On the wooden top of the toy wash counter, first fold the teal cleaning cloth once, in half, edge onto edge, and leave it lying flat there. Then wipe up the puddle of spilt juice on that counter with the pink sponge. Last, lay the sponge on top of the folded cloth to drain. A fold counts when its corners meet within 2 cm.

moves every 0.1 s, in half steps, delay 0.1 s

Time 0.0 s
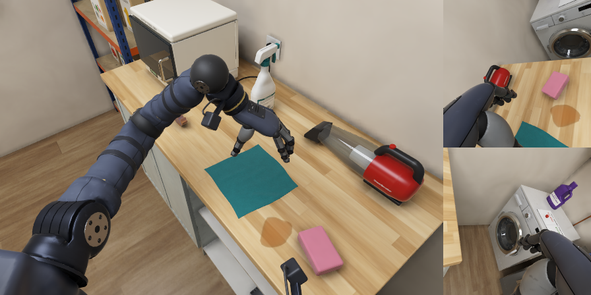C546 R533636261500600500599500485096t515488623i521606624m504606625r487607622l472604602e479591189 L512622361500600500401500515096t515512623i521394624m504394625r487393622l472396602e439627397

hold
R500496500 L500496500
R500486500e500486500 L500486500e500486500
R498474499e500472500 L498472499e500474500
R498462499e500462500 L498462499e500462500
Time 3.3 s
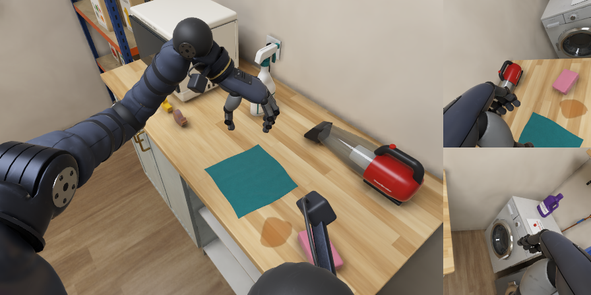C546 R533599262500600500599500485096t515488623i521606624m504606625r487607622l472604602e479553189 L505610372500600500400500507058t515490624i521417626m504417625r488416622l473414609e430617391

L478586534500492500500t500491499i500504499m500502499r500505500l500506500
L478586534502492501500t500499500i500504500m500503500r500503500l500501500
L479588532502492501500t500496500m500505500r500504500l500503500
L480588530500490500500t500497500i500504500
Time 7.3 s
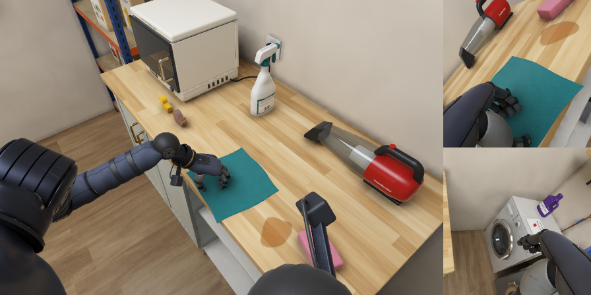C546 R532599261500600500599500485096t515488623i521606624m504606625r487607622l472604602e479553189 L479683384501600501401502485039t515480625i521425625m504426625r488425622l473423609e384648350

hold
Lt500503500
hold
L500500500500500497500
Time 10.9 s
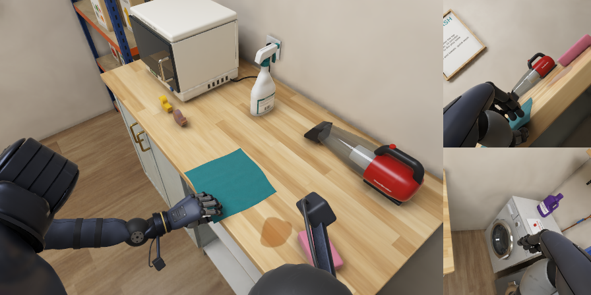C546 R533599261500600500599500485096t515488623i521606624m504606625r487607622l472604602e479553189 L482685360566566536435574482016t515469625i521439626m504436625r488438622l472435609e362640326

L496500499t500495500i500506500m500504500r500505500l500506500
Lt500495500i500506500m500504501r500505500l500506500
Lt500495500i500506500m500505501r500505500l500506500
Lt500495500i500506499m500505500r500505500l500506500
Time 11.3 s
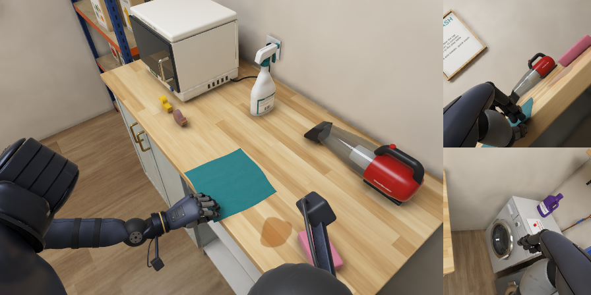C546 R533599261500600500599500485096t515488623i521606624m504606625r487607622l472604602e479553189 L481684360566566536436574482004t515463625i521446626m504441626r488444622l472442609e362639326

Lt500494499i500507498m500506499r500505500l500506500
Lt500493499m500506499r500506500l501506500
L500500500499500502500i500503499m500505500r500505500
Lt500497499m500505500
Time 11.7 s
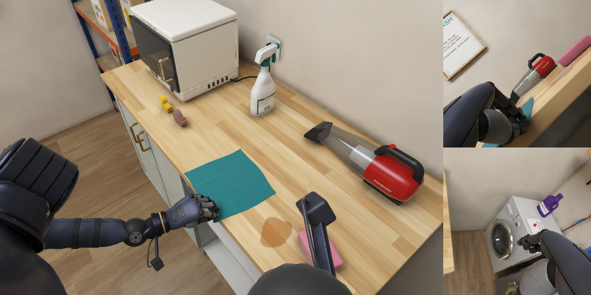C546 R533599261500600500599500485096t515488623i521606624m504606625r487607622l472604602e479553189 L481684360566566536435574482000t515461625i522448626m504447625r487450622l472449610e362639326

Lm500506500
Lt501489496i499507497m500502498
Lt502475490i498513494m500505496
Lt504464482i497519491m501508494
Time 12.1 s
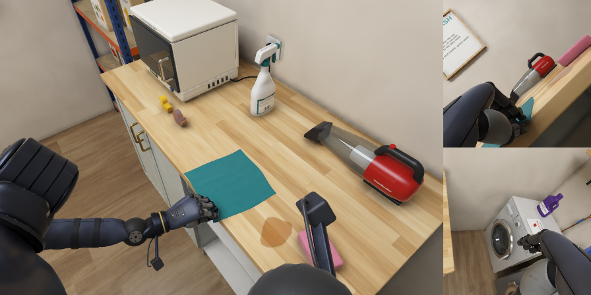C546 R533599261500600500599500485096t515488623i521606624m504606625r487607622l472604602e479553189 L481684360566566536435574482000t515462625i522448626m504450626r488453622l473451610e362639326

Lt505462480i497522490
Lt505464481
Lm501510495
L500500500i496522490
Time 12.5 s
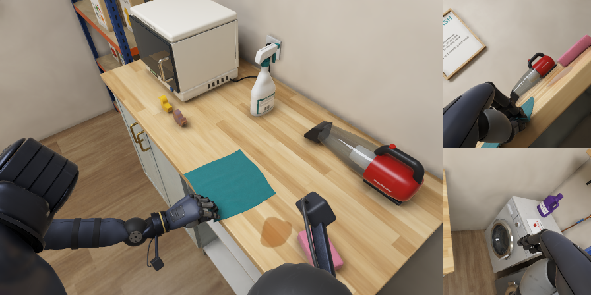C546 R533599261500600500599500485096t515488623i521606624m504606625r487607622l472604602e479553189 L481684360566566536435574482000t515456624i523448626m504449625r488453622l473451610e362639326

hold
hold
hold
hold
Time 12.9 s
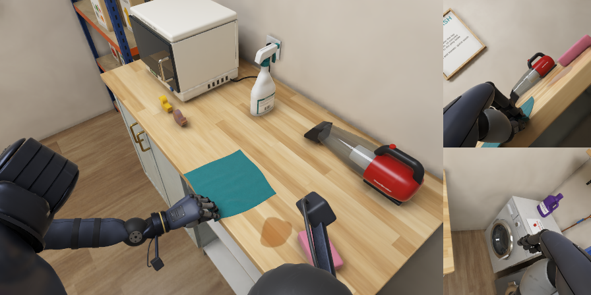C546 R533599261500600500599500485096t515488623i521606624m504606625r487607622l472604602e479553189 L481684360566566536435574482000t514456624i522447627m505449626r488453622l473451610e361639326

hold
Li497523489
hold
hold
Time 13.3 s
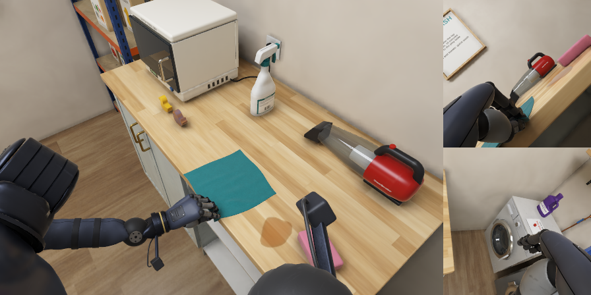C546 R533599261500600500599500485096t515488623i521606624m504606625r487607622l472604602e479553189 L481684360566566536435574482000t515455624i522446627m505448626r488453622l473451610e362640326

hold
hold
hold
hold
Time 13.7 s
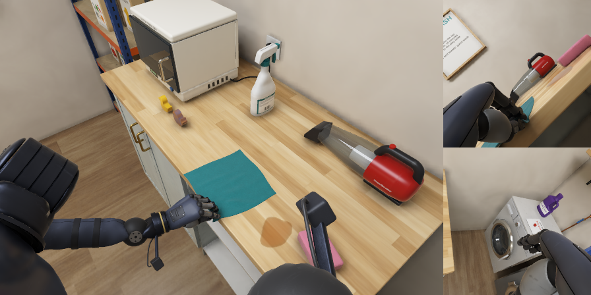C546 R533599261500600500599500485096t515488623i521606624m504606625r487607622l472604602e479553189 L481684360566566536435574482000t515455624i522447627m505448626r488453622l473451610e362639326

hold
hold
hold
hold
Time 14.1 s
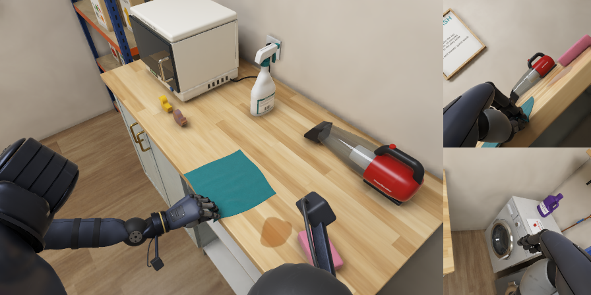C546 R533599261500600500599500485096t515488623i521606624m504606625r487607622l472604602e479553189 L481684360566566536435574482000t515455624i522446627m505448626r488453622l473451610e361639326

hold
hold
hold
hold
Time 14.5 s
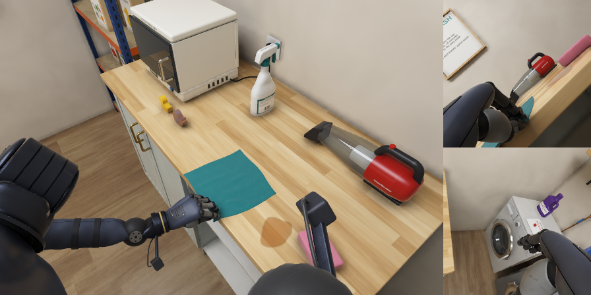C546 R533599261500600500599500485096t515488623i521606624m504606625r487607622l472604602e479553189 L481684360566566536435574482000t515455624i522446627m505448626r488453622l473451610e362640326

hold
hold
hold
hold
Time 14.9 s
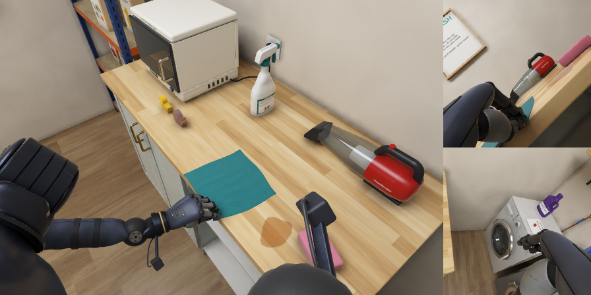C546 R533599261500600500599500485096t515488623i521606624m504606625r487607622l472604602e479553189 L481684360566566536435574482000t515454623i522447626m505448626r488453622l473451610e362640326

Lt505470483
hold
hold
hold
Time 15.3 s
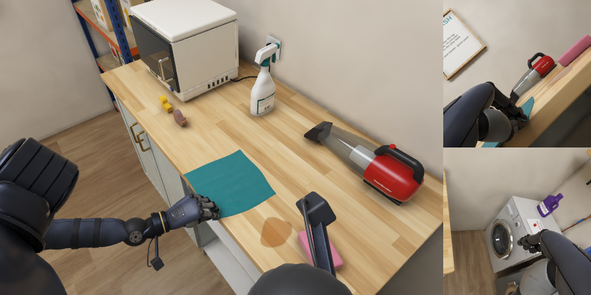C546 R533599261500600500599500485096t515488623i521606624m504606625r487607622l472604602e479553189 L481684360566566536435574482000t514453623i522447626m505447626r488453622l473451610e361639326

hold
hold
hold
hold
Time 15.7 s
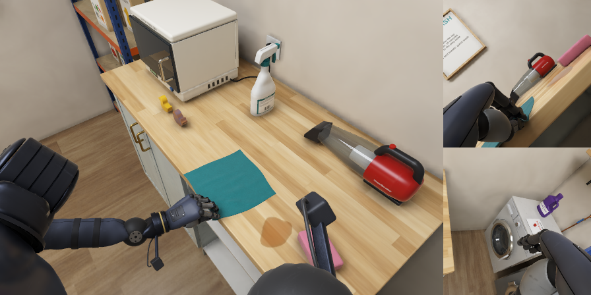C546 R533599261500600500599500485096t515488623i521606624m504606625r487607622l472604602e479553189 L481684360566566536435574482000t514453623i522447626m505447626r488453622l473451610e361639326

hold
hold
hold
hold
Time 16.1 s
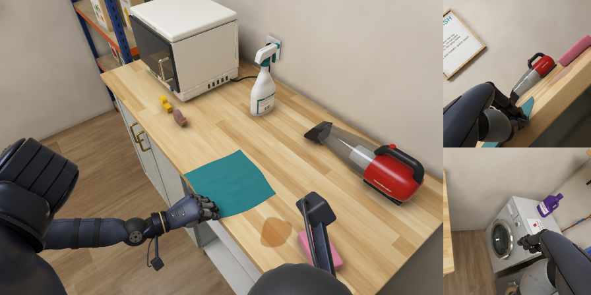C546 R533599261500600500599500485096t515488623i521606624m504606625r487607622l472604602e479553189 L481684360566566536435574482000t514453623i522447626m505447626r488453622l473451610e361639326

hold
hold
hold
hold
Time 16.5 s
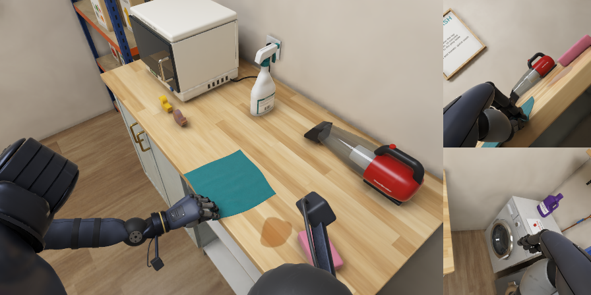C546 R533599261500600500599500485096t515488623i521606624m504606625r487607622l472604602e479553189 L481684360566566536435574482000t514453623i522447626m505447626r488453622l473451610e362639326

hold
hold
hold
hold
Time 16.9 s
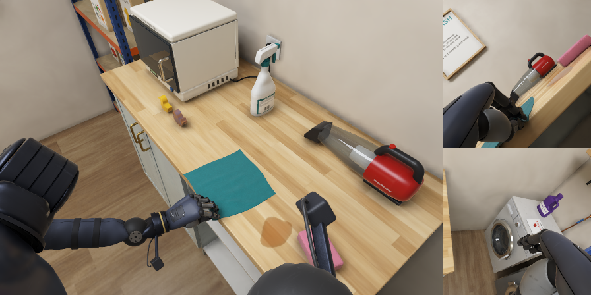C546 R533599261500600500599500485096t515488623i521606624m504606625r487607622l472604602e479553189 L481684360566566536435574482000t514453623i522447626m505447626r488453622l473451610e361639326

hold
hold
hold
hold
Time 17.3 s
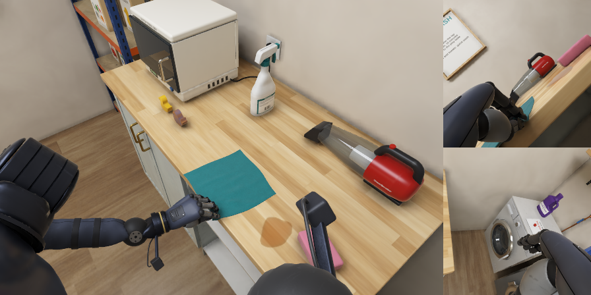C546 R533599261500600500599500485096t515488623i521606624m504606625r487607622l472604602e479553189 L481684360566566536435574482000t514453623i522447626m505447626r488453622l473451610e361639326

hold
Le501500496
Le503506480
Le505510466
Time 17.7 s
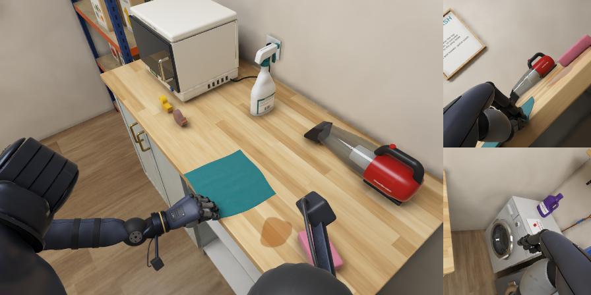C546 R533599261500600500599500485096t515488623i521606624m504606625r487607622l472604602e479553189 L481684360566566536435574482000t514453623i522447626m505447626r488453622l473451610e362639325

Le507510463
Le508508466
Le507506470
Le507506473
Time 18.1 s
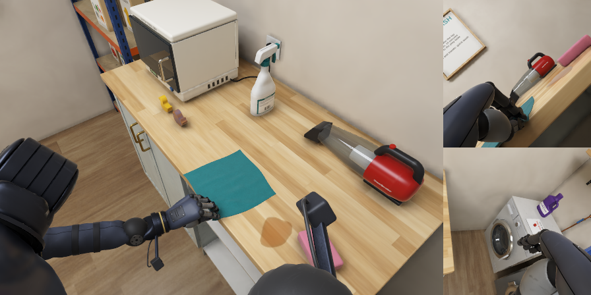C546 R533599261500600500599500485096t515488623i521606624m504606625r487607622l472604602e479553189 L481684360566567536435574482000t514453623i522447626m505447626r488453622l473451610e363641318

Le508506476
L502496501499502509500
L504488501494506522500
L505484504490508530500
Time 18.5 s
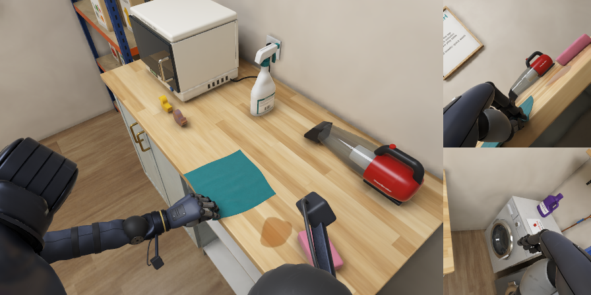C546 R533599261500600500599500485096t515488623i521606624m504606625r487607622l472604602e479553189 L481684360564568535433572482000t514453623i522447626m505447626r488453622l473451610e364642313

L506484505488506533500e500502530
L509484504486504532500e509508539
L511486505483500530500e518514540
L511488505482496531500e528522540
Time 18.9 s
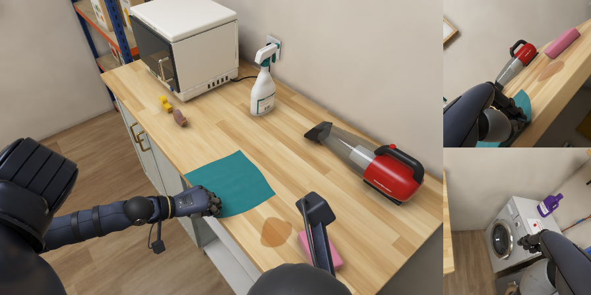C546 R533599261500600500599500485096t515488623i521606624m504606625r487607622l472604602e479553189 L482681360545586524416549479000t514453623i522447626m505447626r488453622l473451610e364643320

L511490505482494531500e538528543
L512492507482494531500e547530547
L514494508482496531500e551524562
L514494508482496531500e553512583
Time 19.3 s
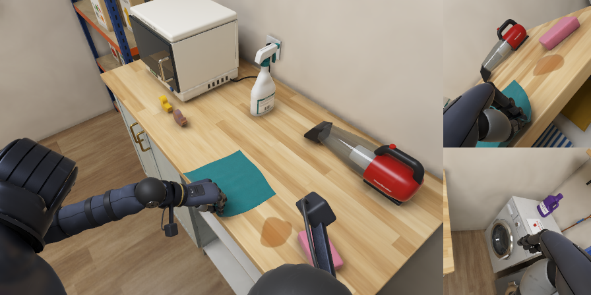C546 R533599261500600500599500485096t515488623i521606624m504606625r487607622l472604602e479553189 L484680361525596514409528471000t514453623i522447626m505447627r488453622l473451610e372648329

L516496509482496531500e557502598
L516498509482498531500e563500593
L517500510484498533500e571502576
L519500511484500533500m500512493
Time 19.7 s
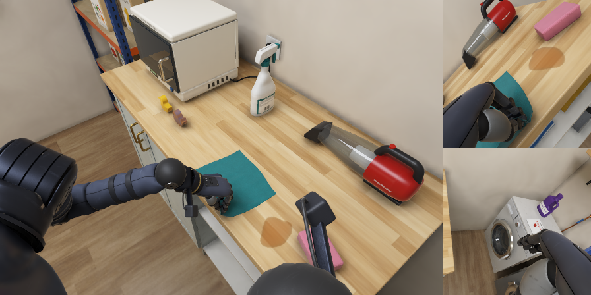C546 R533599262500600500599500485096t515488623i521606624m504606625r487607622l472604602e479553189 L487679363499600499406499466000t514453623i522447626m505447627r488453622l473451610e385650348

L520500510484500533500
L522500511485500531500
L523500512485500531500
L523500512482500531500
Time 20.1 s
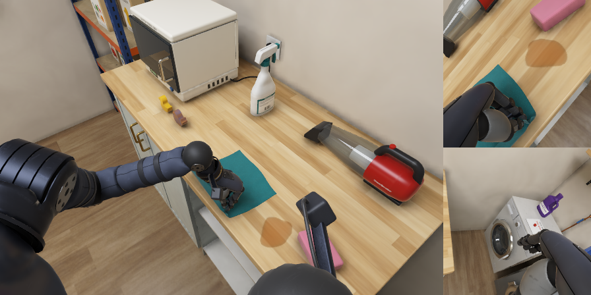C546 R533599261500600500599500485096t515488623i521606624m504606625r487607622l472604602e479553189 L490679364478597488409475467000t514452623i522447626m504447627r488453622l473451610e402650361

L527500514482500531500
L528502516483500530500e577478537
L528502516485500531500e573466543
L521500513489500522500e552468533
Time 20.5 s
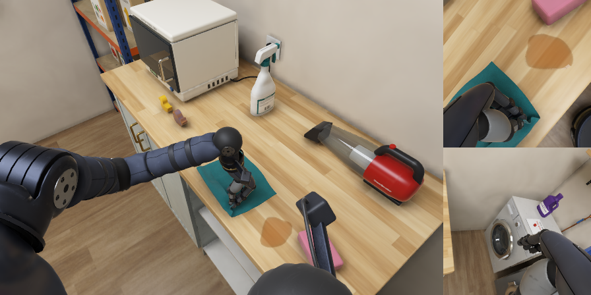C546 R533599261500600500599500485096t515488623i521606624m504606625r487607622l472604602e479553189 L496679367453584474419447474000t514452623i522447626m504447627r488453622l473451610e419646369

L510500507496500509500e521484515
L500500500499500502500
hold
hold
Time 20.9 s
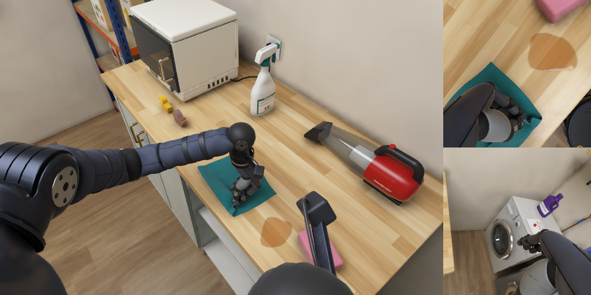C546 R533599262500600500599500485096t515488623i521606624m504606625r487607622l472604602e479553189 L497679368447580471424440476000t514452623i522447626m504447627r488453622l473451610e426642374

hold
hold
hold
hold
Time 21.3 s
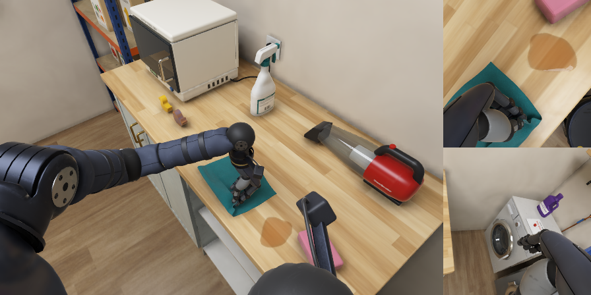C546 R533599262500600500599500485096t515488623i521606624m504606625r487607622l472604602e479553189 L497679368447580471423440476000t514452623i522447626m504447627r488453622l473451610e426642374

hold
hold
hold
hold
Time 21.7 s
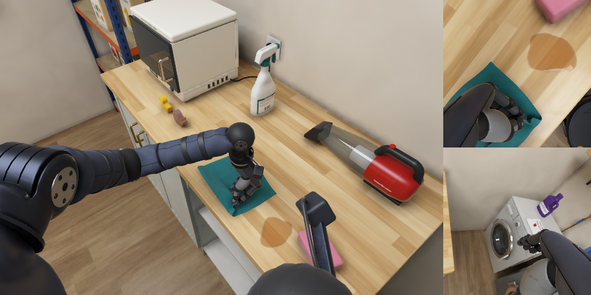C546 R533599261500600500599500485096t515488623i521606624m504606625r487607622l472604602e479553189 L497679368447580471423440476000t514452623i522447626m504447627r488453622l473451610e426642374

L503500502
L515500506e512486514
L528500513e524474522
L540502519e537476517
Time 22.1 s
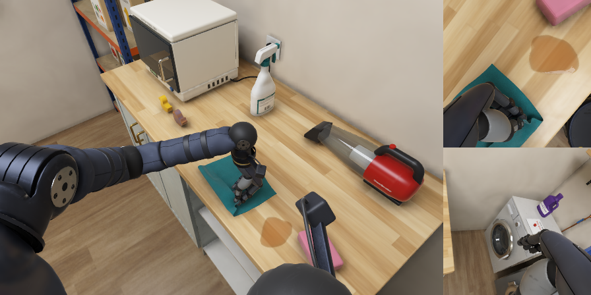C546 R532599261500600500599500485096t515488623i521606624m504606625r487607622l472604602e479553189 L500679369447580471423440476000t514452623i522447626m504447627r488453622l473451610e427641375

L550502524
L556500526
L556500526
L550500524
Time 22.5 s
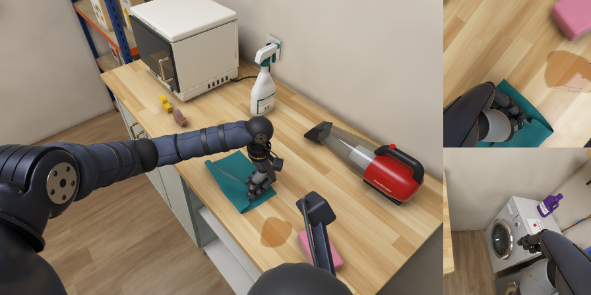C546 R533599262500600500599500485096t515488623i521606624m504606625r487607622l472604602e479553189 L511680375447579471424440476000t514452623i522447626m504447627r488453622l473451610e437637377

L542500521
L525500510
L508500503
hold
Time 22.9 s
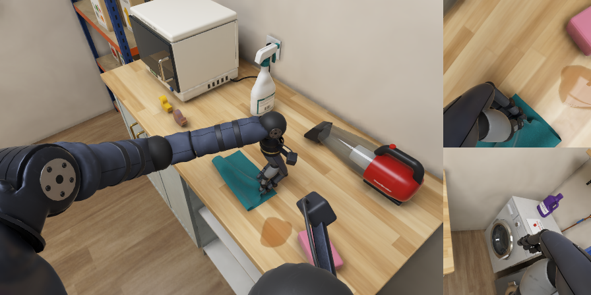C546 R533599262500600500599500485096t515488623i521606624m504606625r487607622l472604602e479553189 L518680378447579471424440476000t514452623i522447626m504447627r488453622l473451610e447634376

hold
hold
hold
hold
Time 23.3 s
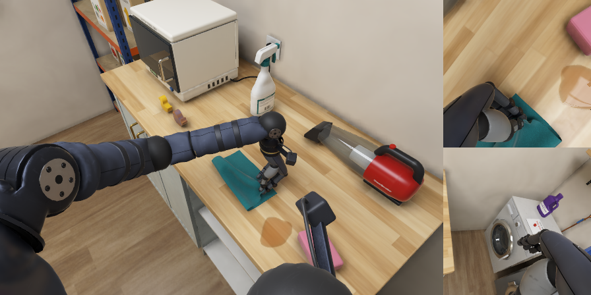C546 R533599261500600500599500485096t515488623i521606624m504606625r487607622l472604602e479553189 L518680378447580471423440476000t514452623i522447626m504447627r488453622l473451610e446634376

hold
hold
hold
hold
